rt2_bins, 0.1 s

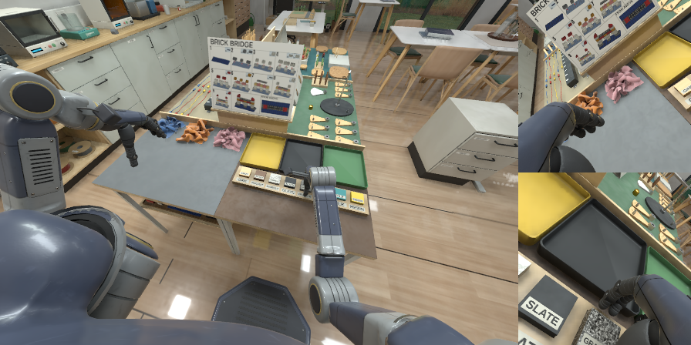R 564 -65 38, 1 -1 -100, 100 -1 1, 70, tips 15 2 124, 24 87 126, 6 87 126, -10 41 61, -21 39 56. L 367 410 318, 0 0 -100, -100 0 0, 96, tips 15 12 123, 21 -106 124, 4 -106 125, -13 -107 122, -28 -104 102. Base. Head 15 51. Camera 106 22 649, 60 16 -78, 26 -97 0

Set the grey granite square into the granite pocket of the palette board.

0 128 128 128 128 128 128 66 128 129 128 128 128 128 128 128 128 128 128 129 128 128 128 128 128 128 128 128 128 0 128 128 128 128 128 128 128 128 128 128 128 128 128 128 128 128 128 128 128 128
